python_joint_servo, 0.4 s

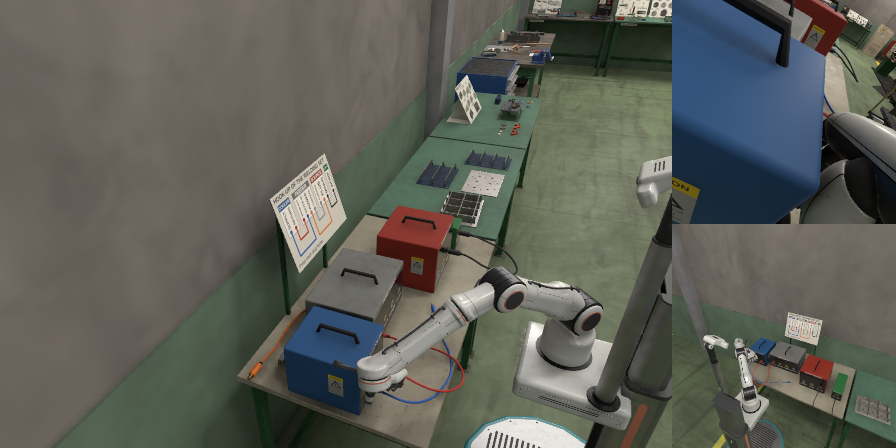R joints -48 53 65 -63 108 115, 575 372 65, 14 -2 -99, -3 -100 2, 12, tips 24 43 154, 25 91 157, 9 62 105, -14 57 94, -30 56 85. Torso joints 559. Base. Camera 198 1335 1318, 39 -76 -52, -90 -44 -3
arm.servo_j([-0.834, 0.931, 1.131, -1.106, 1.885, 2.014])
arm.gripper.move(0.012)
arm.move_thumb(0.024, 0.043, 0.154)
arm.move_index(0.025, 0.091, 0.157)
arm.move_middle(0.009, 0.062, 0.105)
arm.move_ring(-0.014, 0.057, 0.094)
arm.move_little(-0.030, 0.056, 0.085)
torso.move(0.559)
base.move(0.000, 0.000, 0.000)

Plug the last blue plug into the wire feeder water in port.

arm.servo_j([-0.840, 0.867, 1.178, -1.115, 1.910, 1.998])
arm.gripper.move(0.016)
arm.move_thumb(0.024, 0.040, 0.154)
arm.move_index(0.025, 0.093, 0.157)
arm.move_middle(0.008, 0.062, 0.105)
arm.move_ring(-0.014, 0.058, 0.093)
